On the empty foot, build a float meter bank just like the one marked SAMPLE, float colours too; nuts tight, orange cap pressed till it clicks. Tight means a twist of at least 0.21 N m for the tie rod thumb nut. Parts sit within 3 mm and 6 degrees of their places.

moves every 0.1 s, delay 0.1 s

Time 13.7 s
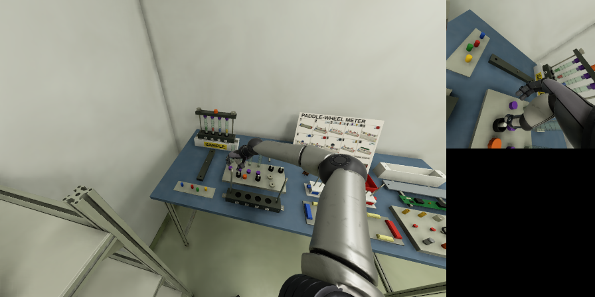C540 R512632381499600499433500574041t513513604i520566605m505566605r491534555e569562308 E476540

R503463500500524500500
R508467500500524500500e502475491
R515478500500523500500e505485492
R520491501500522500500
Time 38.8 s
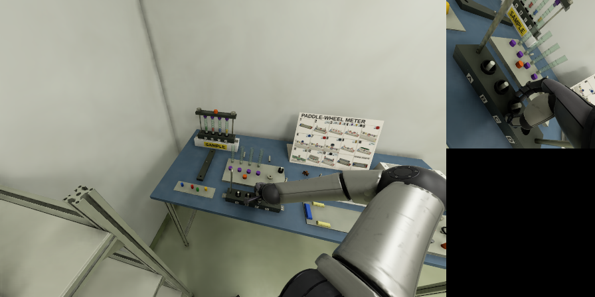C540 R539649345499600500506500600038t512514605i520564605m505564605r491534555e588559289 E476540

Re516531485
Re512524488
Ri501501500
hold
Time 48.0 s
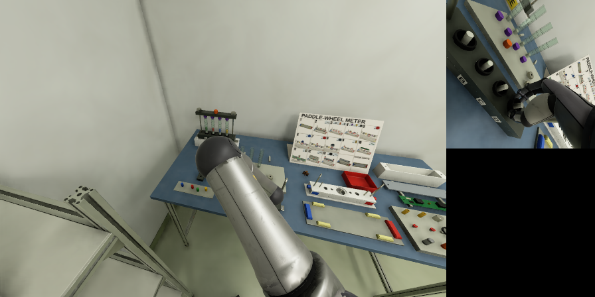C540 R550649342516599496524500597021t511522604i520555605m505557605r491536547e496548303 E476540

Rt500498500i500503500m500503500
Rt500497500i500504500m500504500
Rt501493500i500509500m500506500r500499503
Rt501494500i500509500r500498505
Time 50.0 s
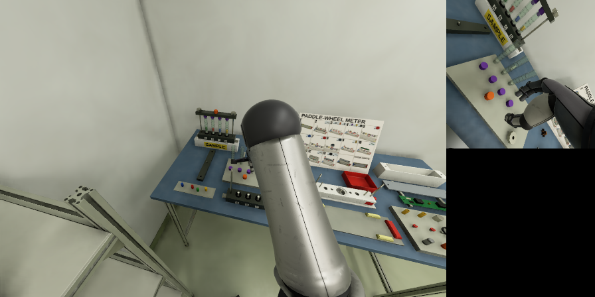C540 R531625376507600498515501599037t513514604i520564605m505564605r492534556e520529302 E476540

R469470558502495505500
R468475558502495505500
R469483556502496504500
R470492554501496504500
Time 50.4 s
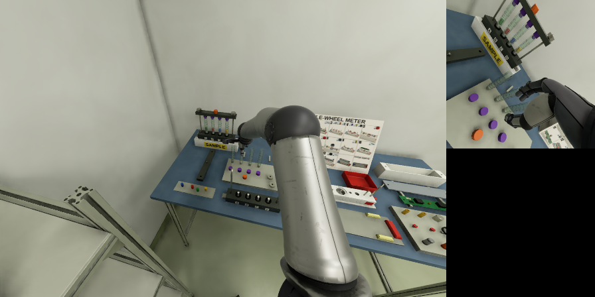C540 R520617396502600499510500600037t513514604i520564605m505564605r492534556e530537309 E476540

R475503544501497503500
R483511530501498503500
R490513515
R495508505501499501500
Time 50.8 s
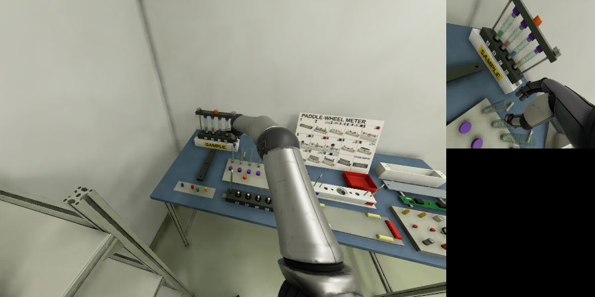C540 R514619408499600499507501600037t513514604i520564605m505564605r492534556e529552315 E476540

R498503500
R499500499
hold
hold
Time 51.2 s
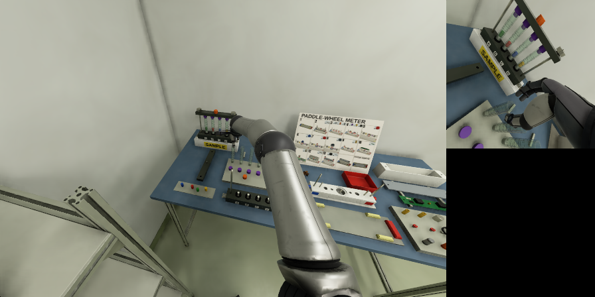C540 R513620409499600500507500600037t513514604i520564605m505564605r492534556e528554316 E476540

Re504502500
Re509503501
Re513505502
Re516506502
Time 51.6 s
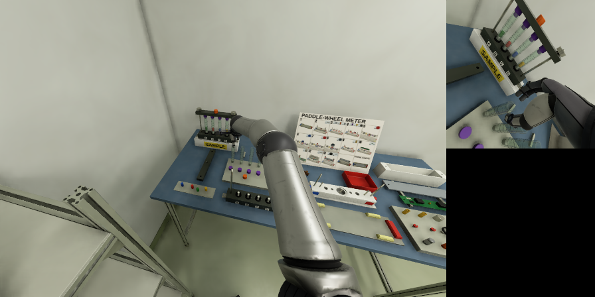C540 R513620409499600500507500600037t513514604i520564605m505564605r492534556e531554316 E476540

Re516508502
R499499499e516510502
Re516511501
Re516513502
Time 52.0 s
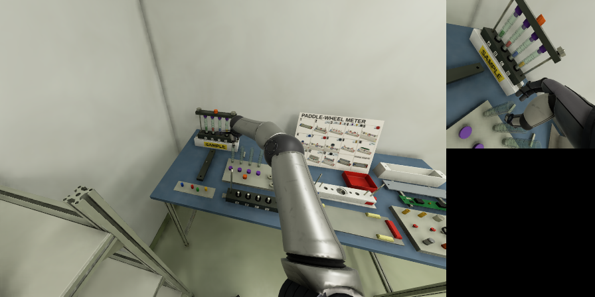C540 R513620409499600500507500600037t513514604i520564605m505564605r492534556e534556317 E476540

hold
hold
hold
hold
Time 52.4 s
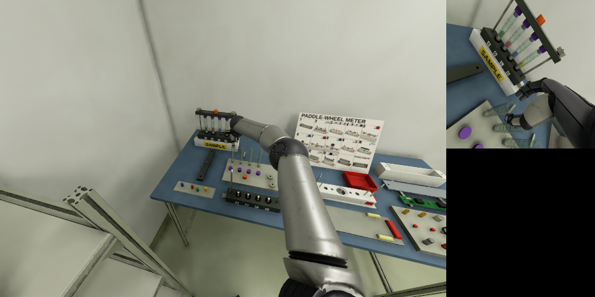C540 R513620409499600500507500600037t513514604i520564605m505564605r492534556e538559317 E476540

R499505499
R499511499t500504500i500497500m500496500
R499517499t500505500i500496500
R499517499t500505500i500496500m500496500
R499512499t500504500i500496500m500496500
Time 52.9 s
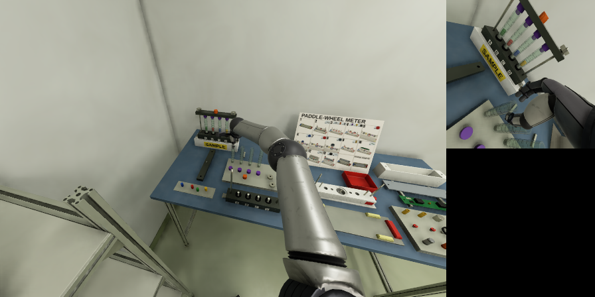C540 R513624409499600500506500600030t513518604i520561605m505561605r492534556e538562318 E476540

Rt500504500i500496500m500496500
Ri500496500m500496500
Rt500503500i500496500m500496500
Rt500503500i500496500m500496500
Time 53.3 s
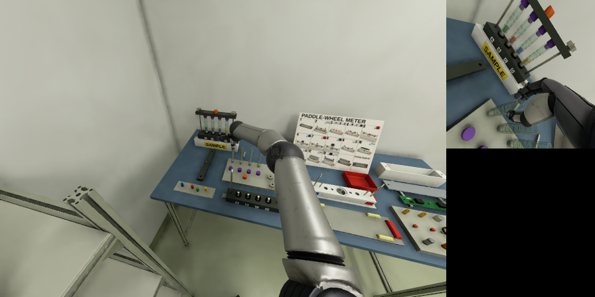C540 R513627409499600500507500600023t513522604i520557605m505557605r492534556e537563318 E476540

Rt500504500i500496500m500496500
Ri500496500m500495500
Rt500499500i500496500m500501500
Rt500503499i500500499m500499499
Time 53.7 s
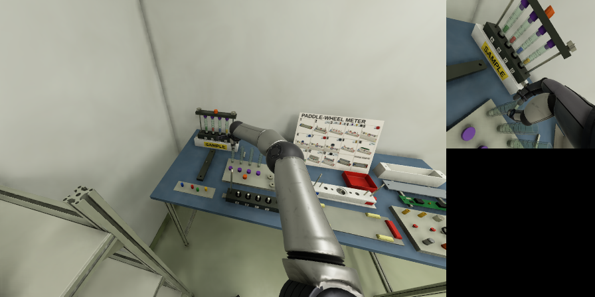C540 R513627409499600500507500600017t513523605i520552605m505553606r492534556e537563318 E476540

Rt500509498i500499499m500497498r500500498
R499492498t500508498m500497499
R499478498t500506499r500500497
R499466494500499500500
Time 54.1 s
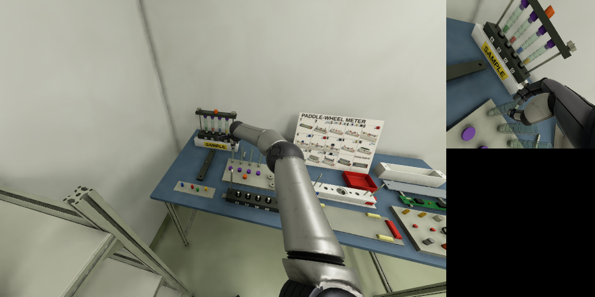C540 R513626409499600500507500600016t513525604i520553605m505553605r492534554e537561318 E476540

R500461487497498500500r500500498e515478493
R501464472494497500500r500500498e526473489
R502469457491495500500m500496499r500500498e535468484
R503476443489494500500t500507498i499497499r500500498e541466479
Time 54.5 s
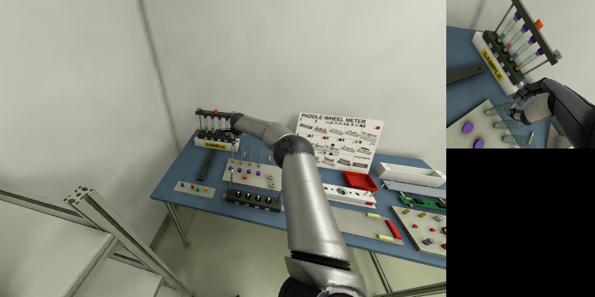C540 R513614404499600496504504600016t513525604i520553605m505553605r492534551e545553314 E476540

R504483434488494500500i499496499m500495498r500501498e543470476
R503490429487494499500t501508498r500501498e542477475
R503496428487494499500r500501498
R503502431487494499500
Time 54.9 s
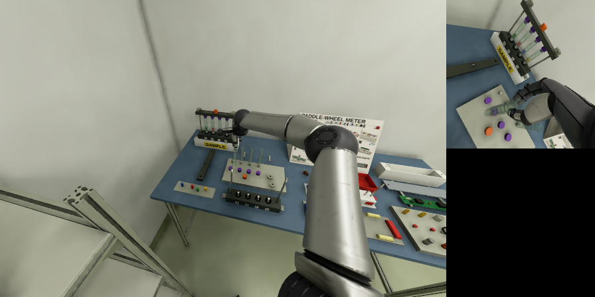C540 R514609383500599483498517599015t513525604i520552605m505553605r492535549e559543307 E476540

R503508437488494500500t500508498r500501499
R502515450489495500500
R501522466491496500500
R500521481
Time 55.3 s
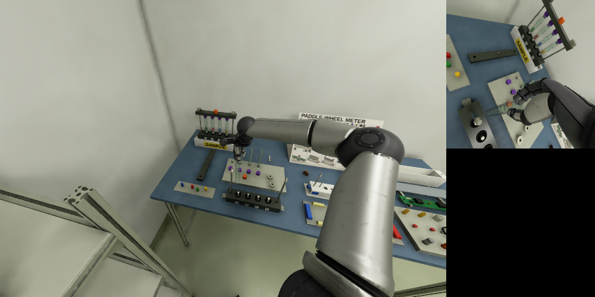C540 R515612363502596471491529595015t513525604i520552605m505553605r492536547e567543302 E476540

R500515491
hold
R499501498499499500500
hold
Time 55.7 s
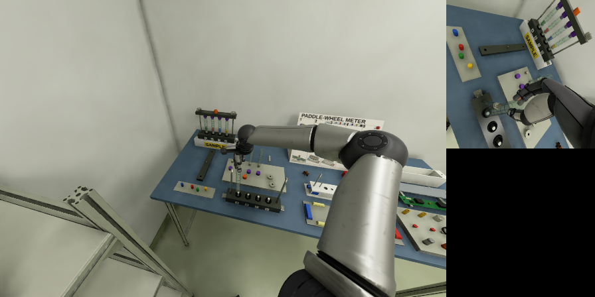C540 R515617360502595468490532594015t513525604i520552605m505553605r492536547e567544302 E476540

hold
hold
hold
R499501499500500499500
R499504498500500498500
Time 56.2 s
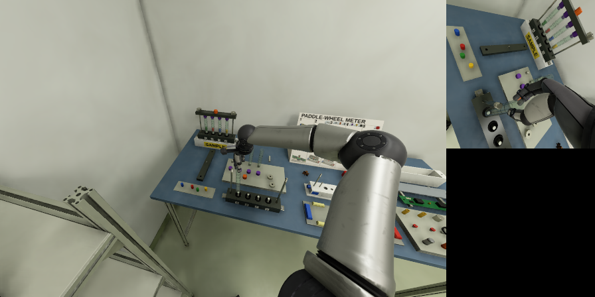C540 R515617360503594467489533594015t513525604i520552605m505553605r492536547e567544302 E476540

R499506498
R499506498e500504502
R500506498
R500506498
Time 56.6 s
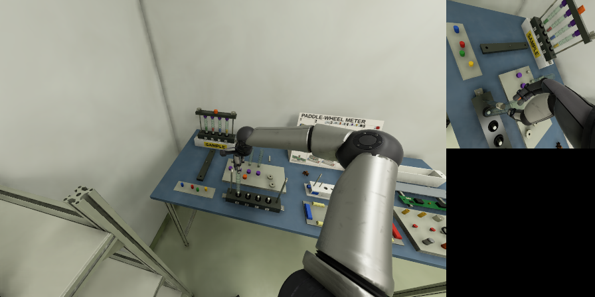C540 R515619359504594467490533594015t513525604i520552605m505553605r492536547e566544302 E476540

R499505499
R499504500
R499503500502500500500
R499501498504500500500
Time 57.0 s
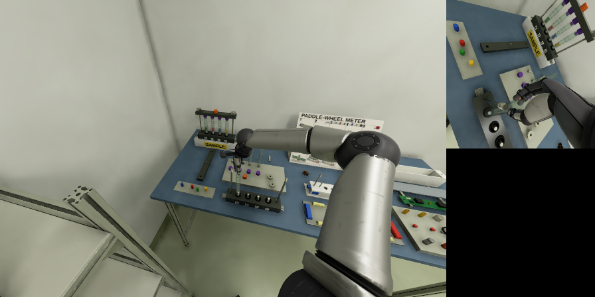C540 R515621359504594467490533594015t513525604i520552605m505553605r492536547e566545303 E476540

R500500495506500500500
R500499493507500500500
R500500491507500501500
R500499491507500501500
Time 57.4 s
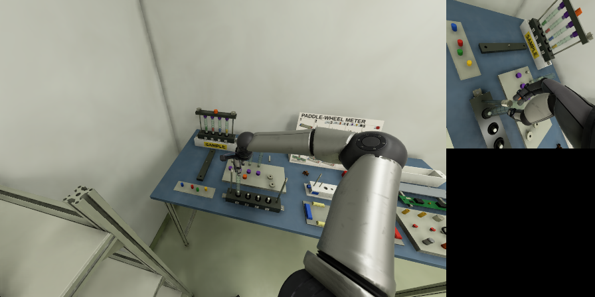C540 R515621358504597474490526596015t513525604i520552605m505553605r492536547e568544301 E476540

R500500491507500501500
R500499491507500501500
R501500490507500501500
R500500490507500501500
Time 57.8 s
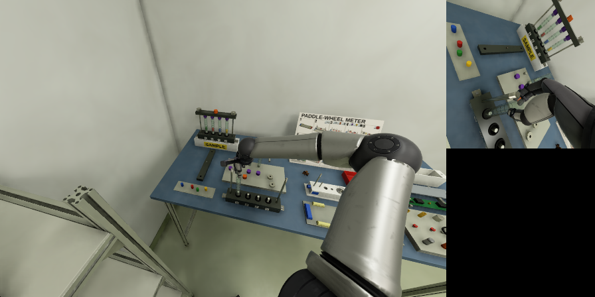C540 R516621356502598482489518598015t513525604i520552605m505553605r492536547e572544299 E476540

R500500491507500500500
R500501491506500500500
R500501491506500500500
R500502491506500501500
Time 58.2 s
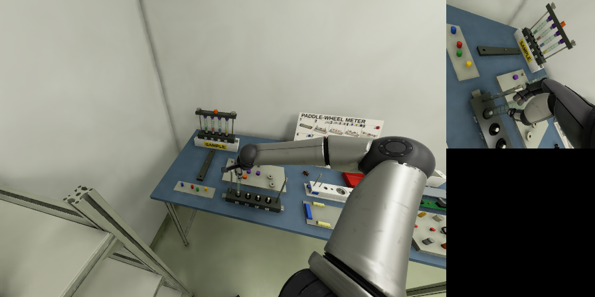C540 R516622353502599490489511599015t513525604i520552605m505553605r492536547e574544297 E476540

R500501491506500501500
R500502491506500501500
R500503492506500500500
R500503493505500500500
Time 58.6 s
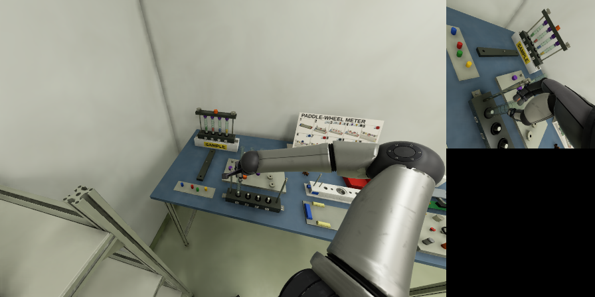C540 R516623351501600496489504599015t513525604i520552605m505553605r492536547e576545295 E476540

hold
R499501497t499508498r500500499
R499500499
hold
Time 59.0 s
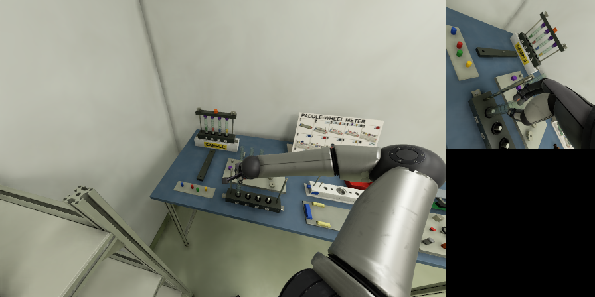C540 R516624350501600499489501599015t513525604i520552605m505553605r492536547e578546295 E476540

hold
hold
R499499499500499500500i500497500m500496499
Rt500503500i500499500m500498500
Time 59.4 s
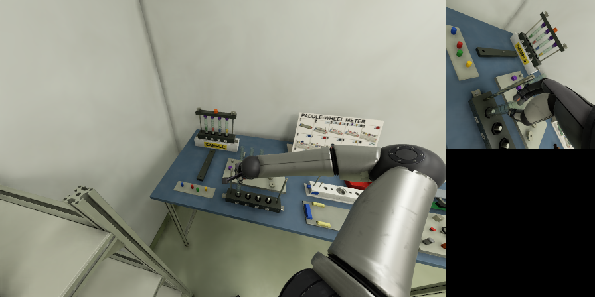C540 R516624350501600499489501599015t513525604i520552605m505553605r492536547e578546295 E476540

Rt500499500i500501500m500501500
R499500499500499500500t500498500i500502500m500502500
Rt500497500i500503500m500503500
Rt500496500i500504500m500504500
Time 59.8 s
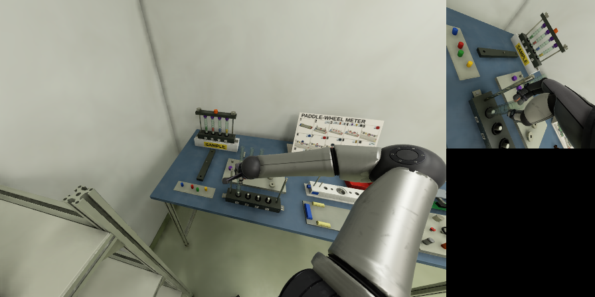C540 R516624350501600499488501599020t512522605i520554605m505555606r492536546e578546295 E476540

Rt500493500i500508500m500508500r500499503
Ri500507500r500499504
Ri500505500r500499504
Rr500499505
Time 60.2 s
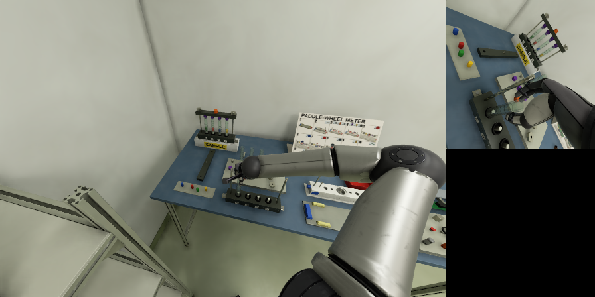C540 R516624350501600499488501599034t512516605i520562605m505563606r492535550e578546295 E476540

Ri500501500r500499504
Rr500499504
R499499500
hold
R499500500
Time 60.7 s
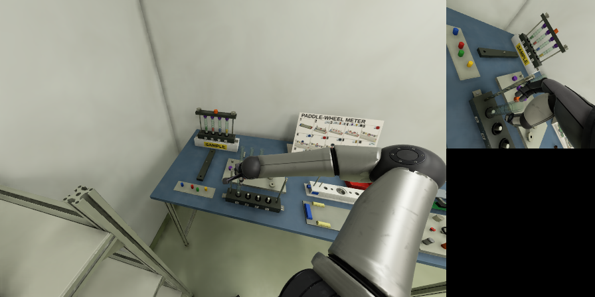C540 R516624350501600499488501599035t512515605i520563605m505563606r492534555e578546295 E476540

hold
hold
hold
R499489500
R500479502501501500500
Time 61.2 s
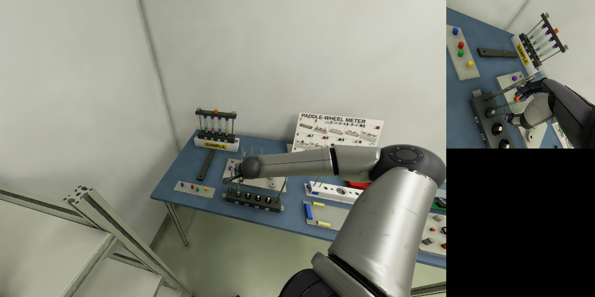C540 R516623350501600499488501599035t512515605i520563605m505563606r492534555e578546295 E476540

R501473511501502500500
R503475522500503500500t500499500i500501500m500501500
R505479538500504500500e489494507
R507484551500505501500
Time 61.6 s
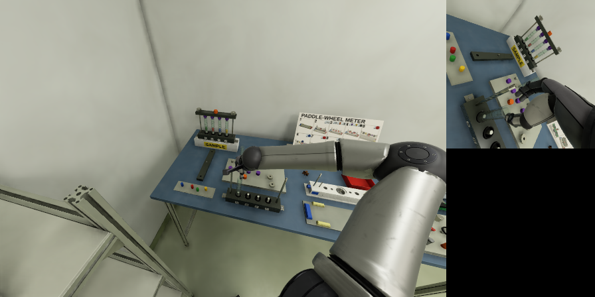C540 R517615356501600499491501600036t512515605i520564605m505564606r492534555e577543294 E476540

R508487559501505501500
R509489562501505501500
R509492563501505500500
R509494563501505500500
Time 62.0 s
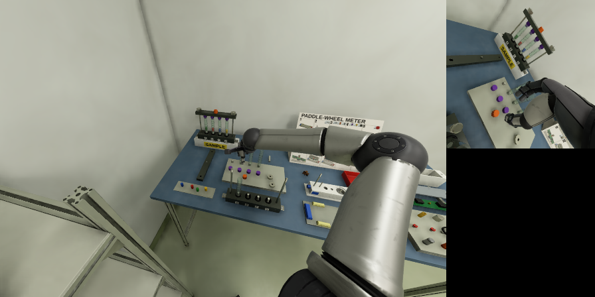C540 R520612376500600499497501600037t512515605i520564605m505564606r492534555e568542300 E476540

R509499564501506500500
R509503562501506501500
R508510556501505501500
R507516546501504501500
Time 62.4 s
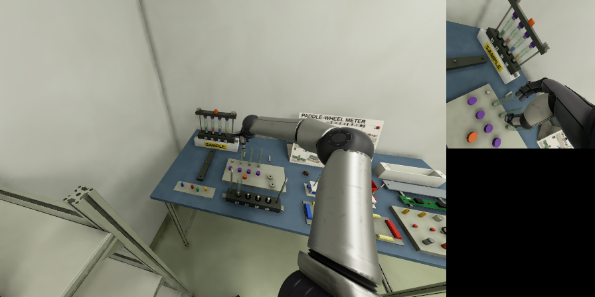C540 R524612397499600499503501600037t512515605i520564605m505564606r492534555e556548310 E476540

R505521531501503500500
R503522517501503500500
R501516507
hold
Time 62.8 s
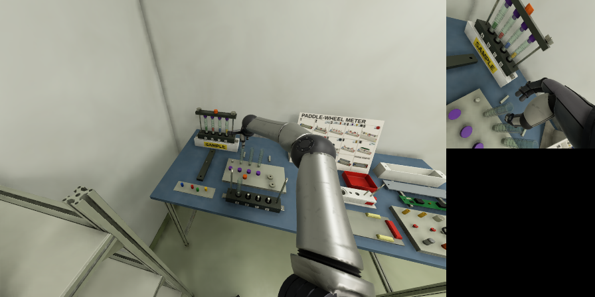C540 R525619405499600499506501600037t512515605i520564605m505564606r492534555e549555314 E476540

hold
R500500499
hold
hold
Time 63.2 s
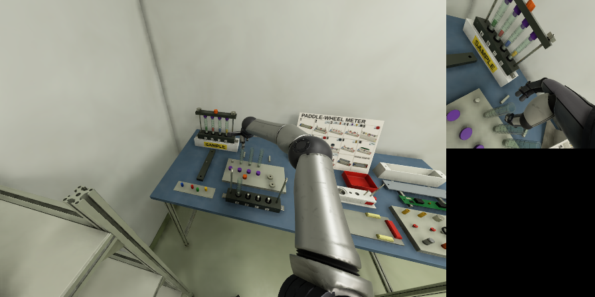C540 R525620406499600500507500600037t512515605i520564605m505564606r492534555e549556315 E476540

R500506499
R501512498t500505500i500496500m500495500e502508502
R501518498t500506500i500495500m500494500e502511502
R501518499i500495500m500494500
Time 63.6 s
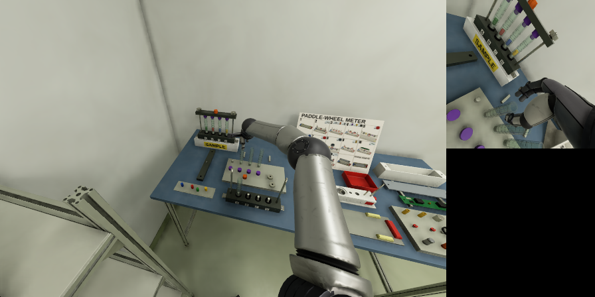C540 R525624406499600500507500600030t512518605i520561605m505560606r492534555e549558315 E476540

R500513499t500505500i500495500m500494500
Rt500505500i500495500m500494500
Rt500505500i500495500m500494500
Rt500505500i500495500m500494500
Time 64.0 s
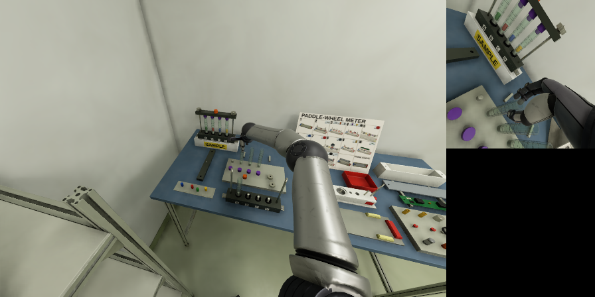C540 R525627406499600500507500600018t512523605i520555605m505554606r492534555e549560316 E476540

Rt500499500i500495500m500499499
Ri500495500
Rt500505499i500499500m500497499
Rt501511498i499499499m500495499r500500499
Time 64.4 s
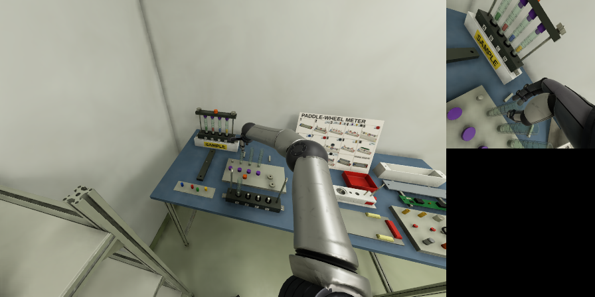C540 R525627406499600500507500600017t512522605i520551606m505552605r492534555e549560316 E476540

Rr500500497
Ri499497499m500495498
Rt500508498r500500498
Rr500500498
Rr500500498
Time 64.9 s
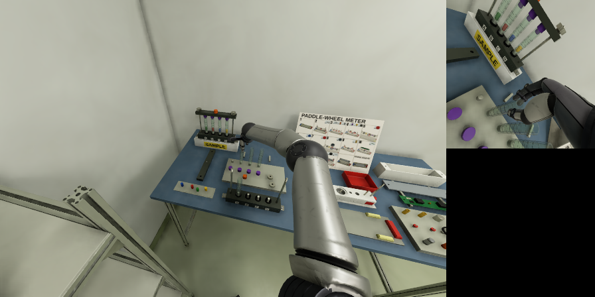C540 R525627406499600500507500600015t513524605i520552606m505552606r492534552e549560316 E476540

R500498498
hold
Rr500501499
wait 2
R499485499
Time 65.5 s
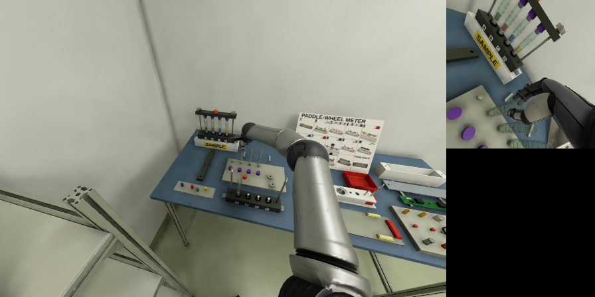C540 R526627406499600500507500600015t513524605i520552606m505552606r492535550e549559315 E476540

R499472497
R499462490499500500500
R500462480496501500500
R502466464493502501500
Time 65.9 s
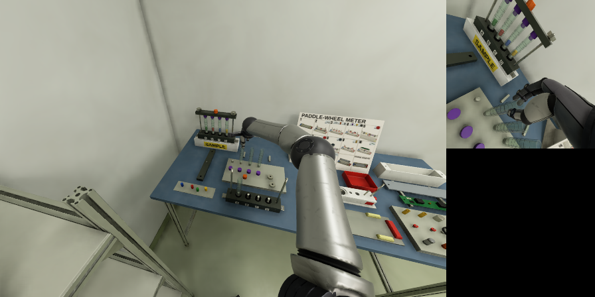C540 R525619404499600499507501600015t513524605i520552606m505552606r492535550e550556314 E476540

R504473450490503501500e533473477
R505481437489503501500t500509498m500494498r500501499e540476472
R506488431488503501500t500510497m500493497r500501498e542483470
R506494428487503501500i499496498e541488469
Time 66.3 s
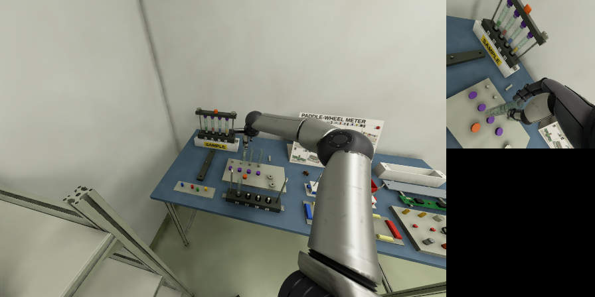C540 R527610385497599488510512599015t513524605i520552606m505552606r492536549e563545305 E476540

R506498429487503501500r500501498e539495471
R505505434488503501500i500496499e535502474
R505511443489503501500e529507479
R503519458491502501500e519510488
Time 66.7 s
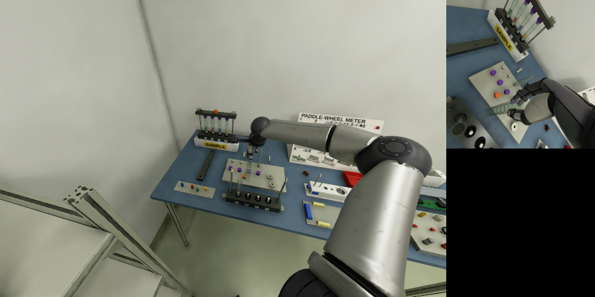C540 R529610365495597477513524596015t513524605i520552605m505552605r492536547e573544298 E476540

R501523474493502500500e510509496
R500519487e503506501
hold
R499503498499500500500
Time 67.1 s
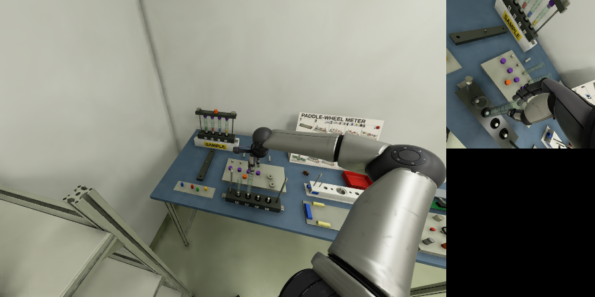C540 R529617356494595470515531594015t513524605i521552605m505552605r492537547e578547295 E476540

hold
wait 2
R499500500
R499503500499499499500
R498505500498499499500
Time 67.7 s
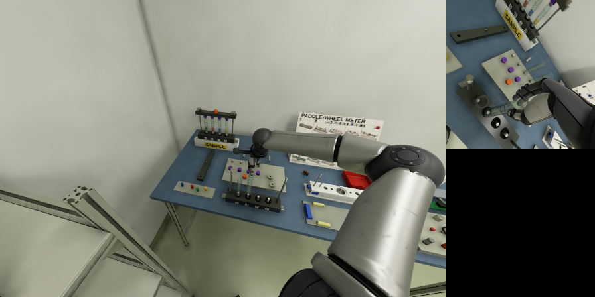C540 R529617356494595469515531594015t513524605i521552605m505552605r492537547e578547295 E476540

R498506499
R498506499
R499505499
R500505499
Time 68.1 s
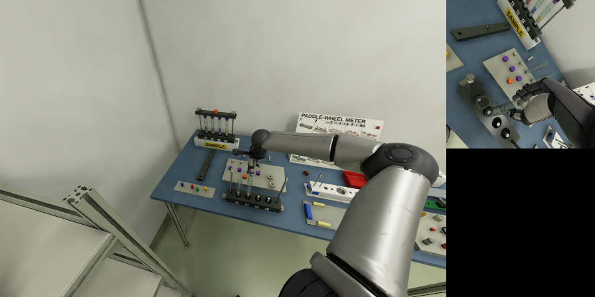C540 R529619356495594467514533593015t513524605i521552605m505552605r492537547e576547296 E476540

R500505500
R500504500501500499500
R499502499503500499500
R498501497505500499500
